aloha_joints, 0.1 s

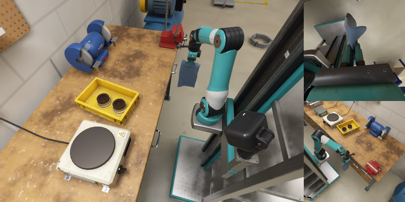R joints 65 9 116 0 55 -64, 385 -430 932, 0 0 -100, -1 -100 0, 9. Torso joints 528. Camera 416 463 1644, 16 -58 -80, -97 -25 -1
[1.135, 0.155, 2.027, -0.005, 0.963, -1.124, 0.10, 0.528]

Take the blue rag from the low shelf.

[1.122, 0.103, 1.899, -0.007, 1.143, -1.117, 0.05, 0.528]
